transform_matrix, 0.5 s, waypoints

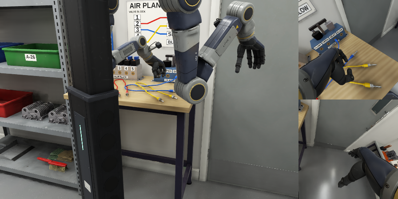R 417 -267 1071, 0 0 -100, 100 0 0, 96, tips 15 -12 123, 21 106 124, 4 106 125, -13 107 122, -28 104 102. L 409 201 941, 1 -29 -96, -97 -22 5, 14, tips 17 -27 106, 17 -67 108, 6 -44 74, -10 -40 66, -21 -39 60. Base. Camera -486 -710 1276, 62 70 -34, 75 -67 -1
right matrix: 0.000 1.000 -0.002 0.417 1.000 0.000 -0.001 -0.267 -0.001 -0.002 -1.000 1.071; gripper: 0.096; thumb: 0.015 -0.012 0.123; index: 0.021 0.106 0.124; middle: 0.004 0.106 0.125; ring: -0.013 0.107 0.122; little: -0.028 0.104 0.102
left matrix: 0.227 -0.974 0.013 0.409 -0.931 -0.221 -0.291 0.201 0.286 0.055 -0.957 0.941; gripper: 0.014; thumb: 0.017 -0.027 0.106; index: 0.017 -0.067 0.108; middle: 0.006 -0.044 0.074; ring: -0.010 -0.040 0.066; little: -0.021 -0.039 0.060
base: 0.000 0.000 0.000

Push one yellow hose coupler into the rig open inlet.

right matrix: 0.000 1.000 -0.001 0.417 1.000 0.000 -0.001 -0.267 -0.001 -0.001 -1.000 1.071
left matrix: -0.252 -0.964 -0.084 0.351 -0.917 0.265 -0.297 0.177 0.308 0.002 -0.951 0.884; middle: 0.006 -0.044 0.073; little: -0.022 -0.039 0.060
